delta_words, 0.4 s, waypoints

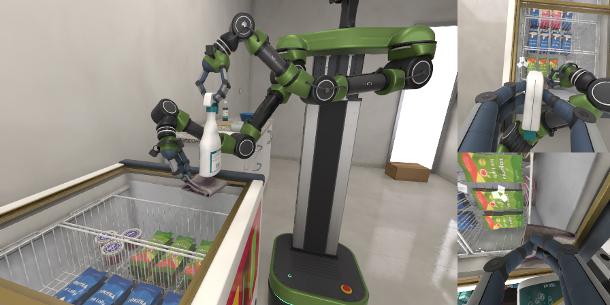R -151 274 701, 37 93 6, 14 -12 98, 0, tips 0 -6 145, 12 4 147, -12 5 147. L -54 2 701, -11 94 -32, -95 0 31, 17, tips 0 18 144, 12 -17 146, -12 -17 147. Camera 1163, 0 25 97, 100 -1 0

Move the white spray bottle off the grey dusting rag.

R left 4 away 2 tipaway 0t500532477i500473484m500472484 L up 2 away 1 tipaway 0 close 15t500472485i500526488m500527487
